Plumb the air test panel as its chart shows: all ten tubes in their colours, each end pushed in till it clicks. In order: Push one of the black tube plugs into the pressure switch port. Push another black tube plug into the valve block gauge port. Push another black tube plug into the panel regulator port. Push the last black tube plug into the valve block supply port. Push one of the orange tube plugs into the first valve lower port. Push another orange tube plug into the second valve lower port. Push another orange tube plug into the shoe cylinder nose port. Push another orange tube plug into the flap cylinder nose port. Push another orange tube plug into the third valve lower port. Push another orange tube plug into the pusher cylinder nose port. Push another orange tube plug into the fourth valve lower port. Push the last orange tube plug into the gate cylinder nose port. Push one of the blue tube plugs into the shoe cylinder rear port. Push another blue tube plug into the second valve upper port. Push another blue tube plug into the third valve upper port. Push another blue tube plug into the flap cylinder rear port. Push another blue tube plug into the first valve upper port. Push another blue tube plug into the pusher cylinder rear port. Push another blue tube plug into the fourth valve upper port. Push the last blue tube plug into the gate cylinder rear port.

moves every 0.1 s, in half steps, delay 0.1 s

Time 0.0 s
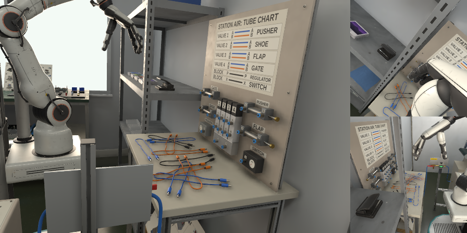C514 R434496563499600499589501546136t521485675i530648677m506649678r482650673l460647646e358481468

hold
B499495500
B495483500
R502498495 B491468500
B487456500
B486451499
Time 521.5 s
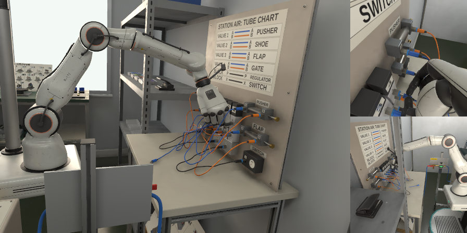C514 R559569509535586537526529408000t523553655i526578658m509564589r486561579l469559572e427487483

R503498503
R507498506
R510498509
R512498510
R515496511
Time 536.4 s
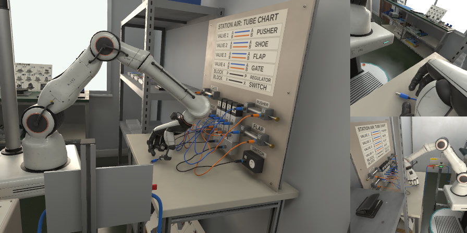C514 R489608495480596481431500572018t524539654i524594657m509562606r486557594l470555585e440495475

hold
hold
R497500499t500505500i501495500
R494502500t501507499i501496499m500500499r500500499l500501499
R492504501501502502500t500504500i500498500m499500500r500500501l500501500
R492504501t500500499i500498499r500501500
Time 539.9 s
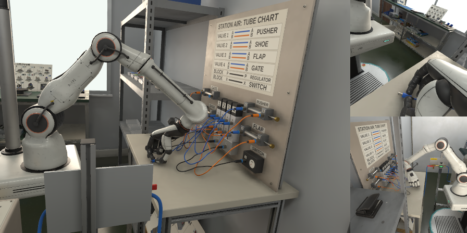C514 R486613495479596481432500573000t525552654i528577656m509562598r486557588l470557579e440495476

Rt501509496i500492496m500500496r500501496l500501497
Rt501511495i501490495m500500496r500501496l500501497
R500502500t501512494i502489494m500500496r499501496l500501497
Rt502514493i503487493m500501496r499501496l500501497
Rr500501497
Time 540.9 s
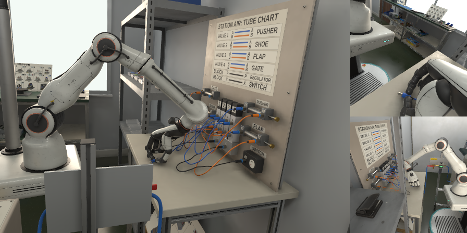C514 R486612495479596480432500573000t525552654i528577656m509564589r486560580l469559572e441496476

R507458506492512501500t501508497i499493497m500500499r499502499l500500499
R512452510488520502500t501506497i500495498
R516452515481528501500t501508496i501493496
R519452521477536502500t501506497i501494497
R523450526475544503500t501508496i501493496m500500501
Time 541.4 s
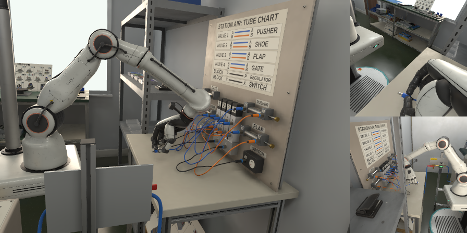C514 R490599498472592472450511586000t525553654i526578657m509564588r485562579l468560572e437493476

R525450527475548501500t501509495i502491495
R524452529475548501500t501511495i502490495l501500501
R523454532475548501500t501512494i502488493
R524456534477548500500t501514493i502487492
R526454535477550500500i503486492
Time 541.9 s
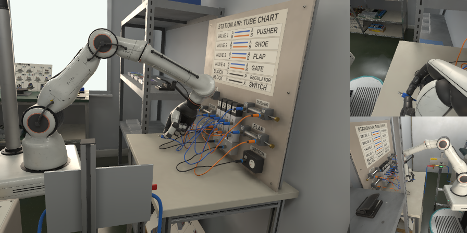C514 R497586507455582466492534594000t525553654i526578656m509564589r485562579l469560572e436492478

R526456535477550500500t502516493i503485492
R526456535478550500500
R525456533478550500500
R527456531480550497500
R527458532480552497500
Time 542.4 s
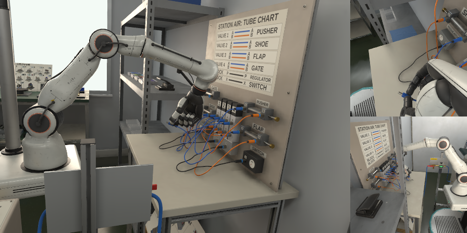C514 R504574517439575474534554577000t525553655i526578657m509564589r485562579l469560572e436493481

R529458532480552497500
R528460530479550495500
R528464528481550494500
R530464527483552494500
R529468525484552491500
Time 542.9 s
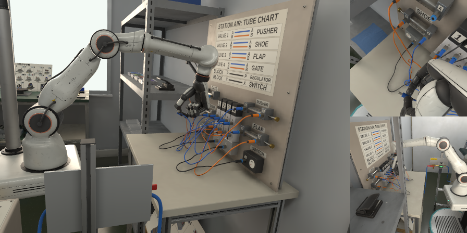C514 R512563526433574492566564539000t525553655i526578657m509564589r485562579l469560572e436493484

R528470528486552490500
R526470529486552492500
R525472527488552492500
R521476526489552489500
R519476527489554489500
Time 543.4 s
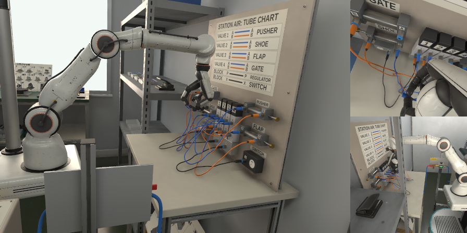C514 R520557535441579515580560493000t525553655i526578657m509564589r485562579l469560572e434492487

R517476528492554490500
R514478527494554490500
R510478526493554488500
R508478527493554488500
R506478528495552487500
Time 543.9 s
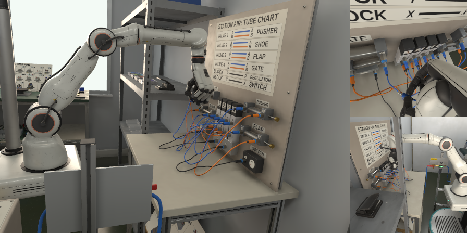C514 R525552543461586533572551453000t525553655i526578657m509564589r485562579l469560572e431491489

R506480526497552486500
R507480523500552483500
R507480523502552482500
R508482521502546484500
R512490519501542485500
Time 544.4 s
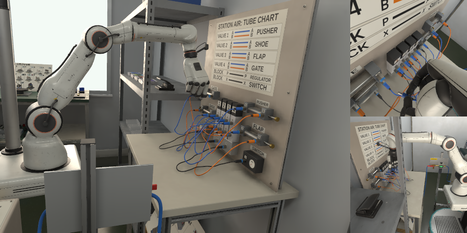C514 R529546551494590544546542422000t525553655i526578657m509564589r485562579l469560572e425489493

R517498517502532489500
R521504516503524490500
R519508510502516493500
R513510506
R509504501
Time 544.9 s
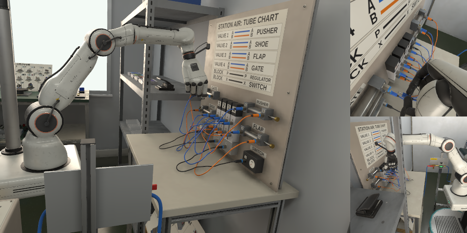C514 R536548556514589544530539413000t525553655i526578657m509564589r485562579l469560572e427492498

Rt500511494i502489494m500500499
Rt500507496i501493496l500500499
hold
Rl501500500
hold
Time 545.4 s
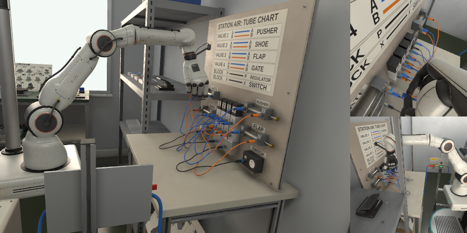C514 R536548556513589544530539413000t525553655i526578657m509564588r485562579l468560572e427492498

R502500499501502502500t501508496i502492496m500500501
R508500503499506503500
R513498506498508505500
R514498508500506504500t500509496
R510500505500504504500t500511494i501490494
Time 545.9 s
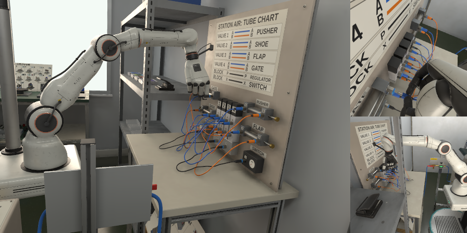C514 R539548557513590543524539411000t525553655i527578657m509564589r485562579l469560572e433497501

Rt501513494i502488493
Rt502514493i503486492
Rt501513493i502487493
Rt500509495i500491495m500500499r500500499
hold
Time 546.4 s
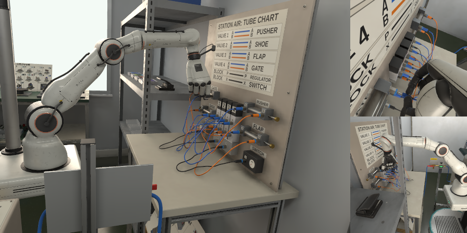C514 R539548558512590542523539411000t524553655i526578657m509564589r485562579l469560572e435499502

hold
R499498496t501509496
Rm500500501
hold
hold
R501498497
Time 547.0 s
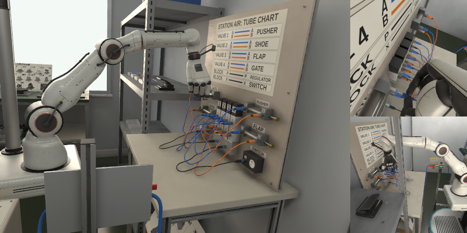C514 R540548557512590542523539411000t524553655i526578657m509564589r485562579l469560572e434499502

R502496499
R504496500
R504498500
R504498499
R504496499
